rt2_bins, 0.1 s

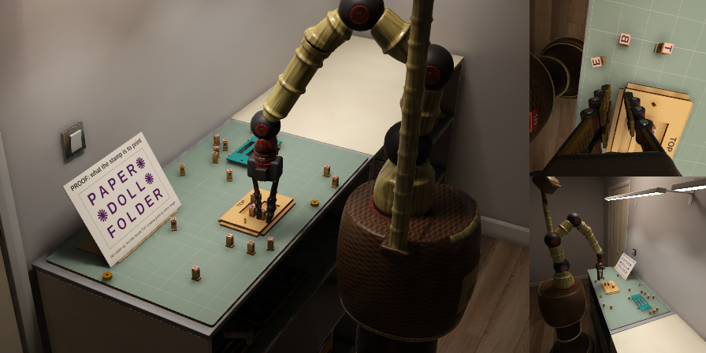R 394 136 1002, -2 5 -100, 97 23 0, 19. Base. Camera -510 1759 2228, 42 -75 -51, -87 -49 0

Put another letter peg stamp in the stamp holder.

0 119 137 128 125 128 136 218 128 128 128
